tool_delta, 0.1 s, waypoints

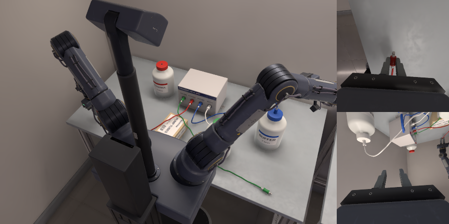R 430 796 893, -51 34 79, -84 0 -55, 36. L -478 1117 1063, 0 100 0, 62 0 79, 15. Base. Camera 1176, -5 73 68, 100 7 0

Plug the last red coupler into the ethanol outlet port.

R510537488497522495500 L474549471494475494485 B500500500
